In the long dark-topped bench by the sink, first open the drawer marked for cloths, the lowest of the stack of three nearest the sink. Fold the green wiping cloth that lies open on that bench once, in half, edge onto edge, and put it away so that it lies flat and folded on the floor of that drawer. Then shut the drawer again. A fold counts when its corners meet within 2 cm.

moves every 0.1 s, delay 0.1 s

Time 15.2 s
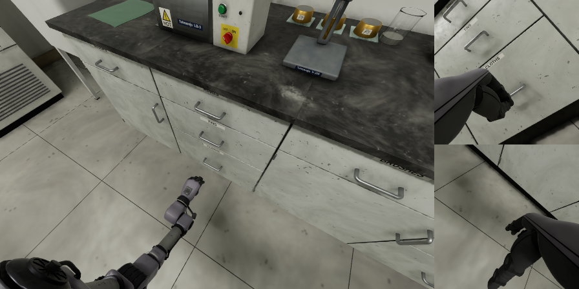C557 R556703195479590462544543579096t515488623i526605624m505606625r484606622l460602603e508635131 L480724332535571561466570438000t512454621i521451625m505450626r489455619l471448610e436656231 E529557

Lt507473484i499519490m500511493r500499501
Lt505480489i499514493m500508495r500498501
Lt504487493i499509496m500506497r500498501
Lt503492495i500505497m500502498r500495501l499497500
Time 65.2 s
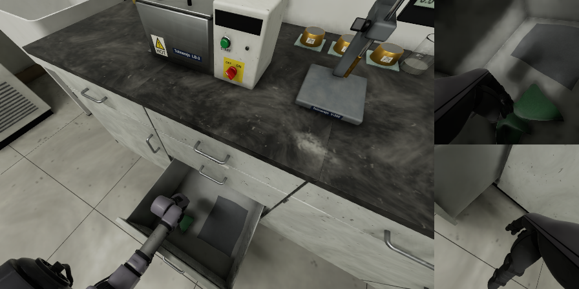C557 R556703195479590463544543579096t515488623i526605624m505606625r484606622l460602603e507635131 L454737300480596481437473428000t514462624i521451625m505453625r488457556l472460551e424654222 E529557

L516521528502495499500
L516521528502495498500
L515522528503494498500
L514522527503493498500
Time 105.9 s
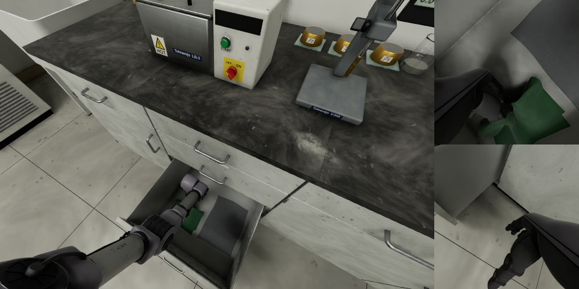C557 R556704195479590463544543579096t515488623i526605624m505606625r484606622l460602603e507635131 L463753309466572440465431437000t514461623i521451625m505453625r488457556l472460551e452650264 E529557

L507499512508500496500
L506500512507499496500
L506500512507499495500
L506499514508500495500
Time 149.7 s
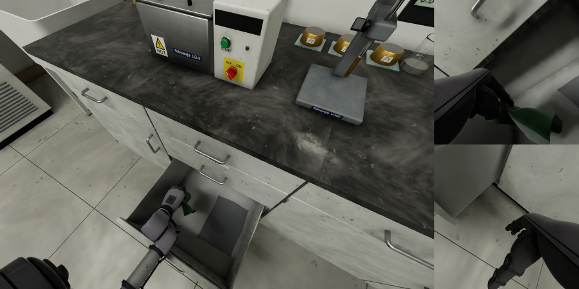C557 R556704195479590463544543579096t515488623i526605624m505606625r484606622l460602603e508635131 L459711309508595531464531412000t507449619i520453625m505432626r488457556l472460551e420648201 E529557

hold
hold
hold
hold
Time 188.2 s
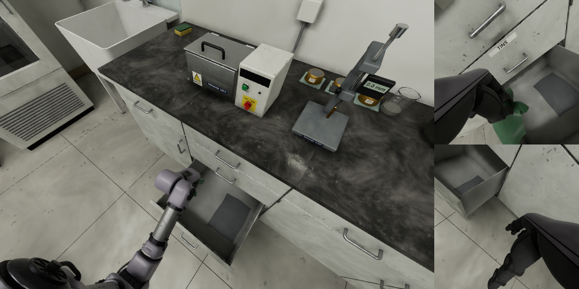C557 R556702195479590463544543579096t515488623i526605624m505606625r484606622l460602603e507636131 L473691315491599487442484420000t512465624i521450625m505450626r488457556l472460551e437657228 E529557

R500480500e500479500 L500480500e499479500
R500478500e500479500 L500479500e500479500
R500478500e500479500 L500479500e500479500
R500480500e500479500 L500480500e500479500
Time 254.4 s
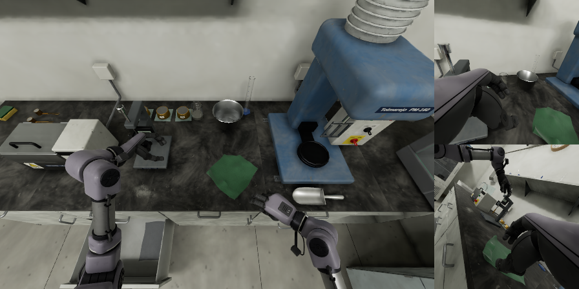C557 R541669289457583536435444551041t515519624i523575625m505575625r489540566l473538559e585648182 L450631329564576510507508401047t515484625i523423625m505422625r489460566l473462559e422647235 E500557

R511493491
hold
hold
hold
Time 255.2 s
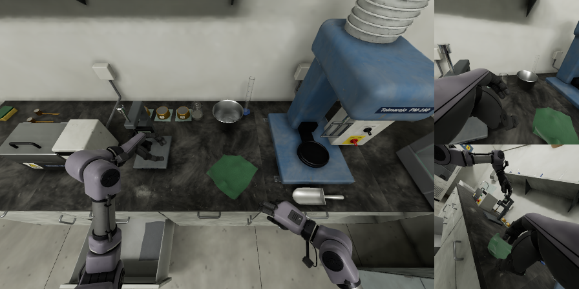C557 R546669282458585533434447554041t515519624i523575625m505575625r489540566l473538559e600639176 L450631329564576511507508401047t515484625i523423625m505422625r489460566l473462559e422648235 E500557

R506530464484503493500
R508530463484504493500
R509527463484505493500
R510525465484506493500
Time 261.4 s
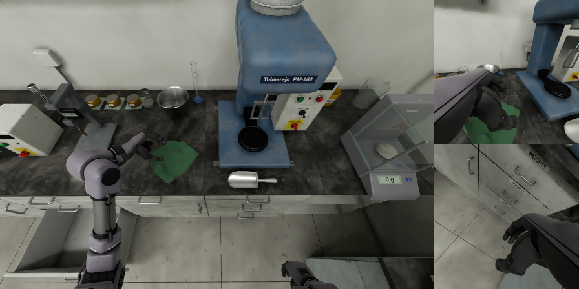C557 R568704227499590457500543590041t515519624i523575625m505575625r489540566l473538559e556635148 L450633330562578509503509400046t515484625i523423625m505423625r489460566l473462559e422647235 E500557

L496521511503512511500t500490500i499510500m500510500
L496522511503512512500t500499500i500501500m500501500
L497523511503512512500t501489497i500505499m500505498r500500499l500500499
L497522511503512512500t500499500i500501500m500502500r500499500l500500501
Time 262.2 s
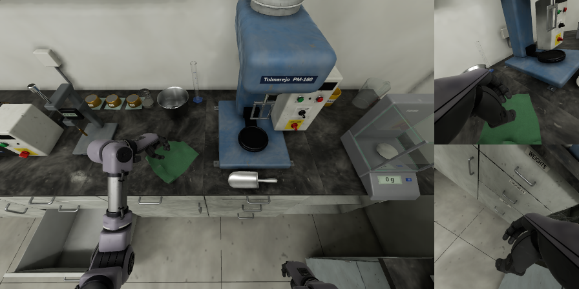C557 R568704227499590457500543590041t515519624i523575625m505575625r489540566l473538559e556635148 L446652339534594499465511407022t515471624i522434625m505435625r489460566l473462560e428645244 E500557

L497522511503512512500t500499500i500501500m500501500
L497523511503512513500t501491498i500506499m500505499r500500499l500500499
L497523510503512513500t500501500i500501499m500500501r500500501l500500501
L497524510503512512500t499505501i500497500m500497501l500500501
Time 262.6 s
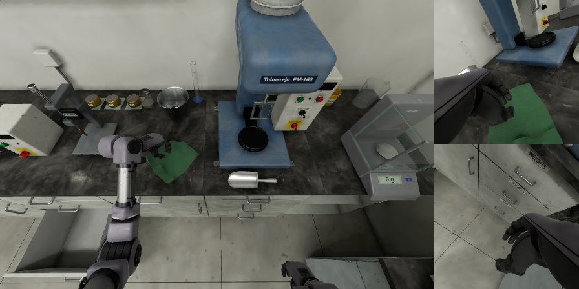C557 R568704227499590457500543590041t515519624i523575625m505575625r489540566l473538559e556635148 L444662343516599498447507415008t516463622i522440624m505440624r489460565l473462558e433643249 E500557

L496525509503511511500t499508502
L496528506502508509500i500498501
L497531502501505506500
L498531499
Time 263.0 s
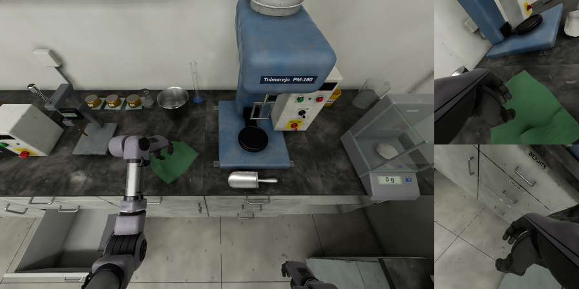C557 R568704227499590457500543590041t515519624i523575625m505575625r489540566l473538559e556635148 L442673347502600500435501424020t515471624i522435625m505435625r489460566l473462560e436641252 E500557

L498525498
L498515498
hold
hold
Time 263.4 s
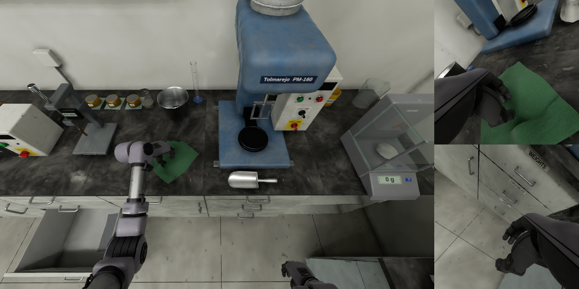C557 R568704227499590457500543590041t515519624i523575625m505575625r489540566l473538559e556635148 L441682346501600500434501425020t515471624i522435625m505435625r489460566l473462560e437642251 E500557

hold
L500500500
L500501500
L500504500500501501500
L500507500499501502500
hold
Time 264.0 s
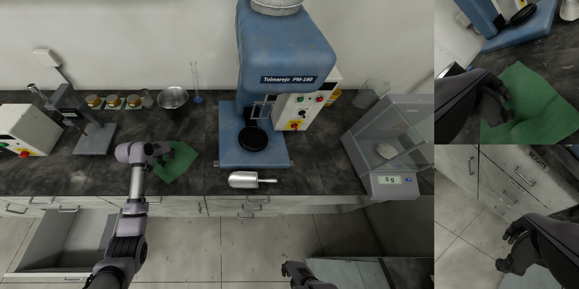C557 R568704227499590457500543590041t515519624i523575625m505575625r489540566l473538559e556635148 L441683346500600500434500425020t515471624i522435625m505435625r489460566l473462560e437642251 E500557

L501502500
hold
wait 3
L499501500
L499502500
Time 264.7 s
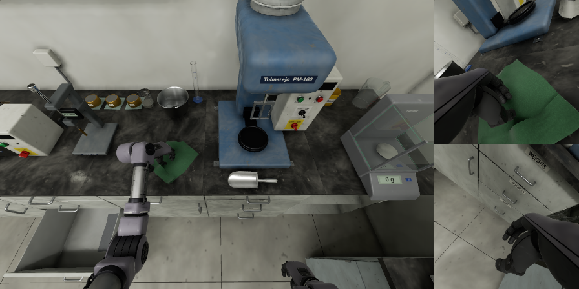C557 R568704227499590457500543590041t515519624i523575625m505575625r489540566l473538559e556635148 L441684346499600500434499425020t515471624i522435625m505435625r489460566l473462560e437642251 E500557

L500502500
L500502500
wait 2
L499502499t500504500i500495500m500496500
L498502498t500507500i501491500m500493500
L498502497t500510500i501486500m500490500
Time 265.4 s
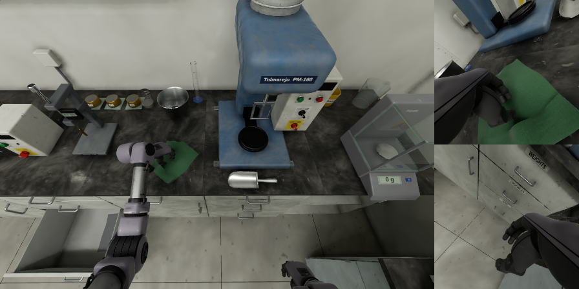C557 R568704227499590457500543590041t515519624i523575625m505575625r489540566l473538559e556635148 L441684346499600500434499425022t515472624i522435625m505435625r489460566l473462560e437642251 E500557

L498502496t500511500i502483500m500487500
L498502496t500511500i502481499m500484500
L498502496t500512501i502481499m500483500
L499501497t500512500i502482498m500482499
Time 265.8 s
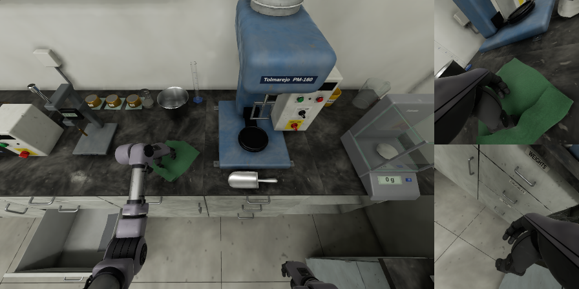C557 R568704227499590457500543590041t515519624i523575625m505575625r489540566l473538559e556635148 L440684345499600500434499425050t515484624i524417625m505420625r489460566l473462560e436643250 E500557

L499501497t500515500i501493501m500481499
L498502497t500517499m500482498
L497501497t500517498i500499501m500484498
L497501497t500517496i500498501m500487499
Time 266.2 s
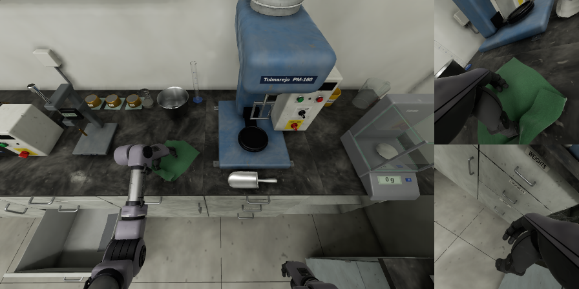C557 R568704227499590457500543590041t515519624i523575625m505575625r489540566l473538559e556635148 L439684344499600500434499425085t515500625i525402625m505398624r489460566l473462560e436643249 E500557

L497502496t500517495i501491499m500498502
L498502497t500511495i501491498m500505502
L498502497t501504498i501493497m500506502
L498501497t500495502m500505501
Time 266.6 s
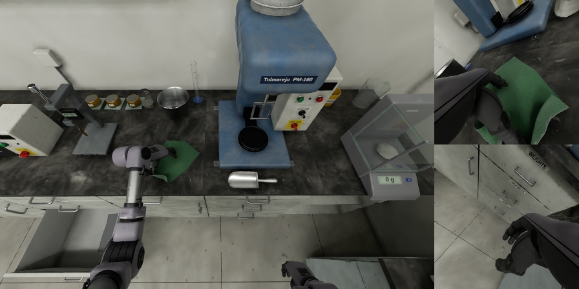C557 R568704227499590457500543590041t515519624i523575625m505575625r489540566l473538559e556635148 L438684343499600500434499425096t515520620i526395624m505389624r489460566l473462560e435644248 E500557

L497502496t500491504i500500501m500505501
L497502496i500502502m500505502
L498502496t500497502m500505502
L498502496m500505502
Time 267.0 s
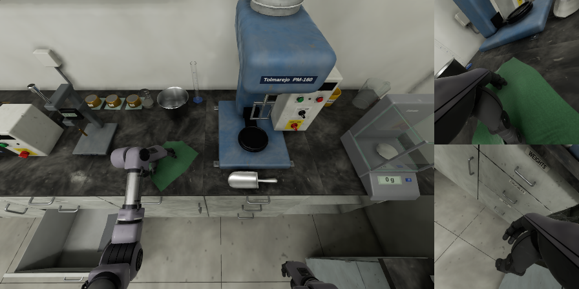C557 R568704227499590457500543590041t515519624i523575625m505575625r489540566l473538559e556635148 L437684342499600500434500425096t515513622i526392623m505391624r489460566l473462560e433644247 E500557

L498502496m500505501
L497502496m500505501
L497503496m500505501
L497502496
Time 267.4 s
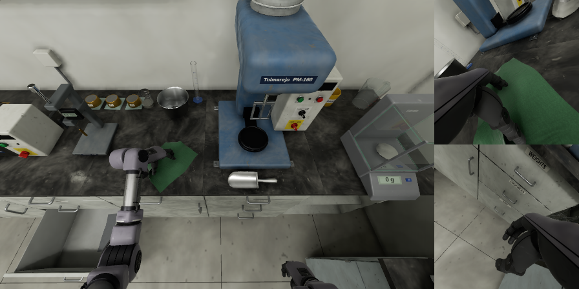C557 R568704227499590457500543590041t515519624i523575625m505575625r489540566l473538559e556635148 L436684341500600501434500425096t515513623i526396625m505393625r489460566l473462560e433645245 E500557

L497502496
L497502496
L497502496m500504501
L498502496
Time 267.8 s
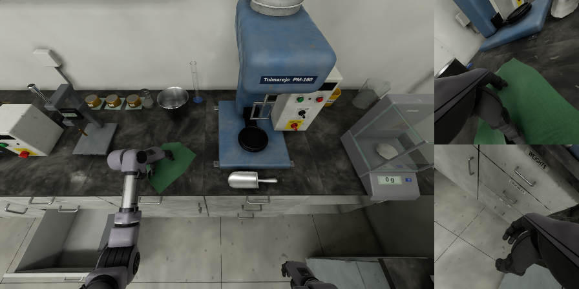C557 R568704227499590457500543590041t515519624i523575625m505575625r489540566l473538559e556635148 L435684340500600501434500425096t515513623i526396625m505394625r489460566l473462560e431645244 E500557

L498502496
L498502496
hold
Lm500503501
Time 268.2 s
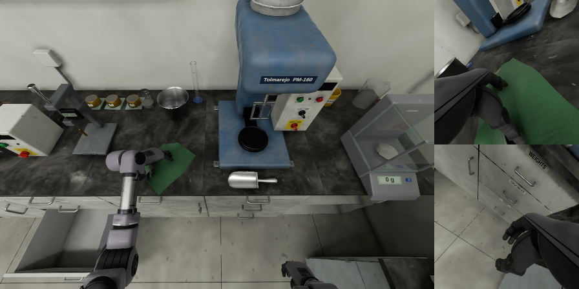C557 R568704227499590457500543590041t515519624i523575625m505575625r489540566l473538559e556635148 L434684338500600500434500425096t515513623i526396625m505394625r489460566l473462560e430646243 E500557

hold
hold
hold
L500503499t498516493
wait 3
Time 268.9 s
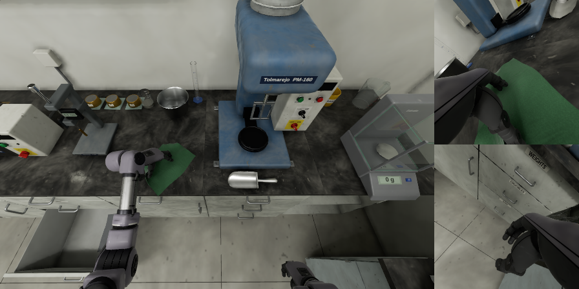C557 R568704227499590457500543590041t515519624i523575625m505575625r489540566l473538559e556635148 L434684338500600501434500425096t514524618i526396625m505395626r489460566l473462560e430646243 E500557

hold
hold
hold
hold
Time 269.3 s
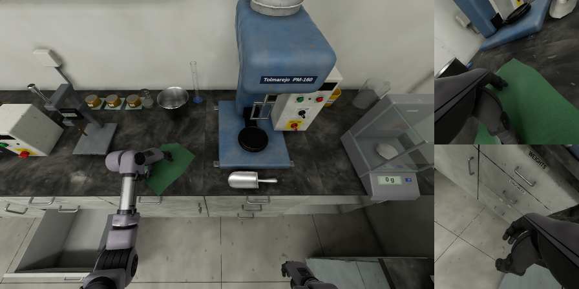C557 R568704227499590457500543590041t515519624i523575625m505575625r489540566l473538559e556635148 L434684338500600501434500425096t514525618i526396625m505395626r489460566l473462560e430646243 E500557

hold
hold
hold
hold
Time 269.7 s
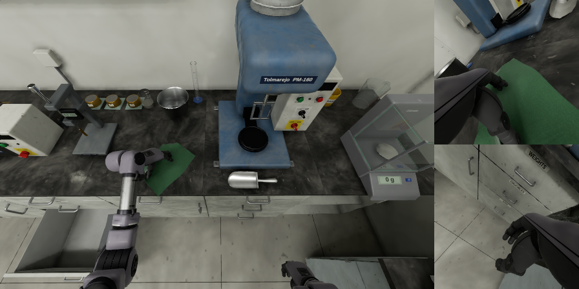C557 R568704227499590457500543590041t515519624i523575625m505575625r489540566l473538559e556635148 L434684338500600501434500425096t514526617i526396625m505395626r489460566l473462560e430646243 E500557

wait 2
L499503498498498501500
L498502498498495501500
L497502496497490501500
L496503494498486501500
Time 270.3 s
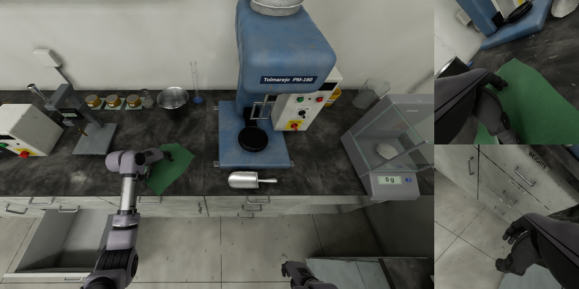C557 R568704227499590457500543590041t515519624i523575625m505575625r489540566l473538559e556635148 L433684338499600500436500423096t514526617i526396625m505395626r489460566l473462560e431646243 E500557

L495503493499483501500
L494503493499481501500
L502500501500506500500
hold
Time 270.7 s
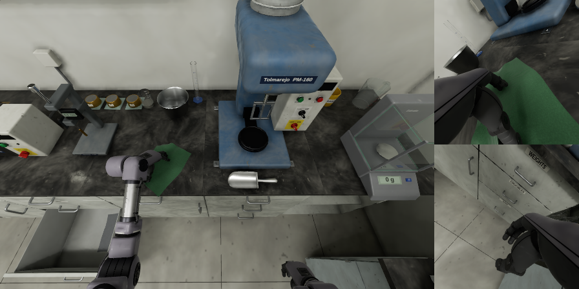C557 R568704227499590457500543590041t515519624i523575625m505575625r489540566l473538559e556635148 L432684336499600499455499411096t514526617i526396625m505394626r489460566l473462560e433649238 E500557

hold
hold
hold
hold
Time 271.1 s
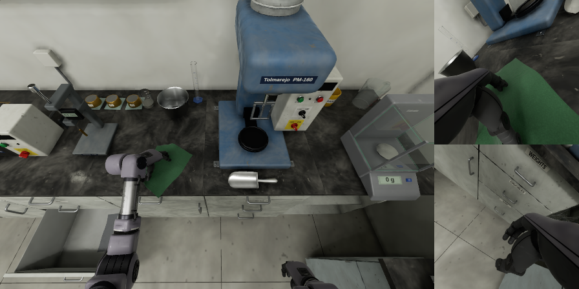C557 R568704227499590457500543590041t515519624i523575625m505575625r489540566l473538559e556635148 L433684337499600500445499417096t514526617i526396625m505397626r489460566l473462560e431647240 E500557

hold
L500501500t501486506m500496499
hold
L500502500m500496498
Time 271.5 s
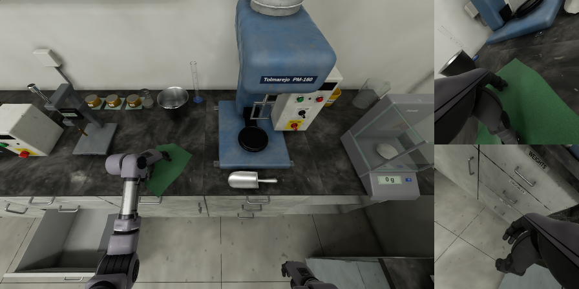C557 R568704227499590457500543590041t515519624i523575625m505575625r489540566l473538559e556635148 L433684337499600500445499417096t514520620i526396625m505395626r489460566l473462560e431647240 E500557

L499501499499496500500
L498501498499492500500m500498500
L496501496499487500500
L495502495499483500500m500500501
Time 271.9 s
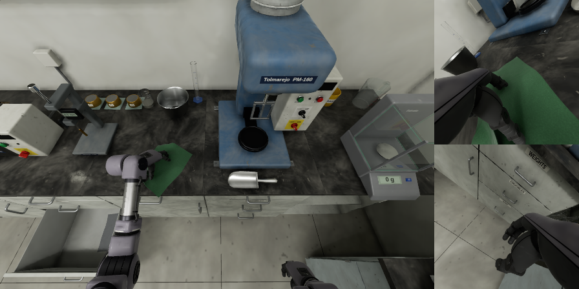C557 R568704227499590457500543590041t515519624i523575625m505575625r489540566l473538559e556635148 L432684337500600499451499413096t515513623i526396625m505391624r489460566l473462560e432648239 E500557

L495502494500481500500m500502500
L495503494500481501500m500503501
L496502494499481501500m500504501
L495502494499481501500
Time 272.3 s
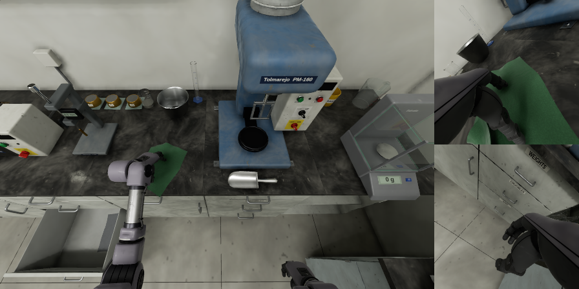C557 R568704227499590457500543590041t515519624i523575625m505575625r489540566l473538559e556635148 L430684335500600499476499403096t515513623i526396625m505391624r489460566l473462560e435650234 E500557

L496503494499481500500m500504501
L496503494499480500500m500504501
L496503494499480500500m500504501
L496503494498481501500m500504501
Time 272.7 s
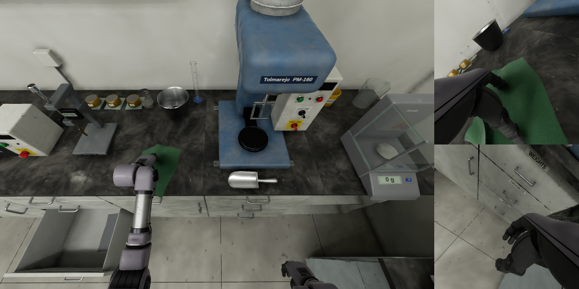C557 R568704227499590457500543590041t515519624i523575625m505575625r489540566l473538559e556635148 L428684333501600500504499400096t515513623i526396625m505392625r489460566l473462560e440652231 E500557

L497503494498481501500
L497503494498481500500m500504501
L497503494499481500500
L496504495499480500500
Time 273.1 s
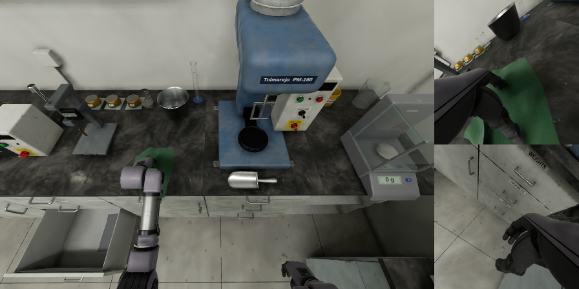C557 R568704227499590457500543590041t515519624i523575625m505575625r489540566l473538559e556635148 L427684331501600499531499405096t515513623i526396625m505394625r489460566l473462560e445652230 E500557

L497503495498481500500m500503501
L497503495498481500500
L497503496498481500500
L497503496498480500500m500502501
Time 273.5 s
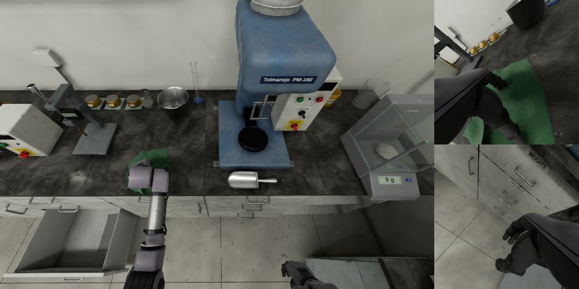C557 R568704227499590457500543590041t515519624i523575625m505575625r489540566l473538559e556635148 L425684329500600500555500417096t515513623i526396625m505395625r489460566l473462560e450652230 E500557

L496503496499480500500m500501501
L496503495499480499500
L497503496499481499500
L497503496498481499500
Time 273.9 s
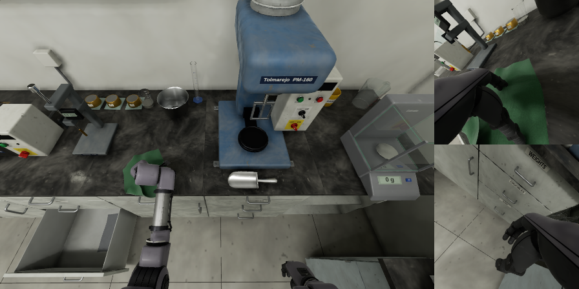C557 R568704227499590457500543590041t515519624i523575625m505575625r489540566l473538559e556635148 L423684328500600500576500435096t515513623i526396625m505394626r489460566l473462560e453651232 E500557

L496503496498481500500m500501501
L496503496499481500500
L496503496499480499500
L496503497499481499500
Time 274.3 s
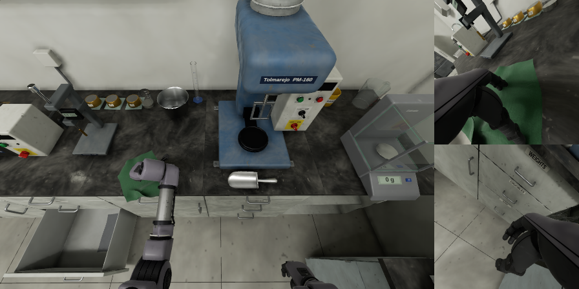C557 R568704227499590457500543590041t515519624i523575625m505575625r489540566l473538559e556635148 L422684327500600500591500458096t515513623i526396625m505393626r489460566l473462560e455650236 E500557

L495503497499481499500m500502500
L496503496499481499500
L495503494499483499500
L495502493499486499500
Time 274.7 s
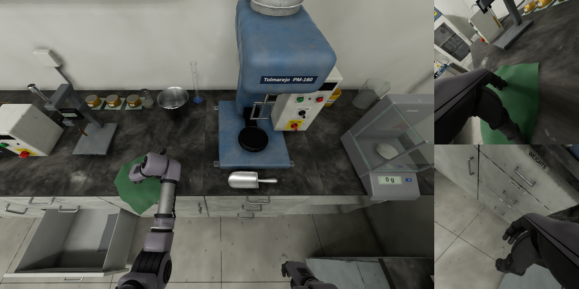C557 R568704227499590457500543590041t515519624i523575625m505575625r489540566l473538559e556635148 L420684326500600500599500484096t515513623i526396625m505394625r489460566l473462560e455648241 E500557

L495502489
L496503487499497499500
L496503485
L496503484m500500501
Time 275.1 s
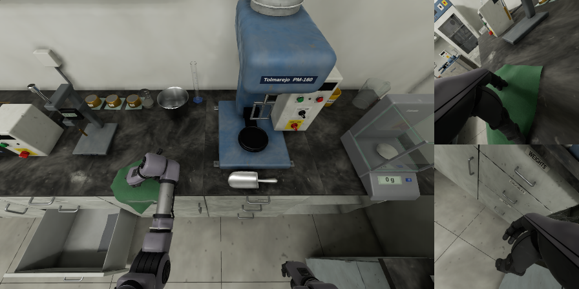C557 R568704227499590457500543590041t515519624i523575625m505575625r489540566l473538559e556635148 L418684322500600500600500494096t515513623i526396625m505394625r489460566l473462560e454648241 E500557

L497502483m500500501
L498503484
L499503487m500501500
L499503490
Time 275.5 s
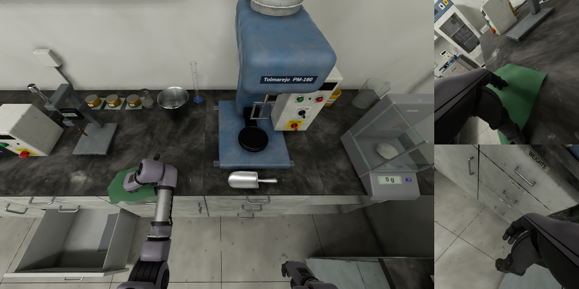C557 R568704227499590457500543590041t515519624i523575625m505575625r489540566l473538559e556635148 L416684316499600500600501494096t515513623i526396625m505393626r489460566l473462560e453650235 E500557

L500503494m500502500
hold
hold
hold
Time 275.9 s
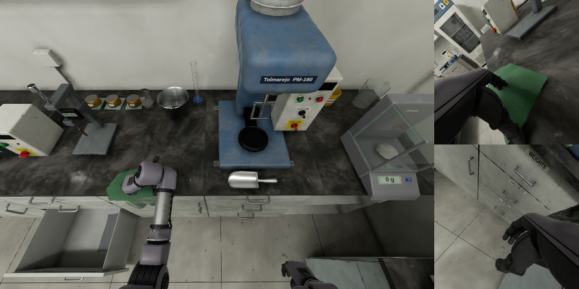C557 R568704227499590457500543590041t515519624i523575625m505575625r489540566l473538559e556635148 L416684314499600500600501494096t515513623i526396625m505393625r489460566l473462560e453651233 E500557

hold
hold
Lm500502500
hold
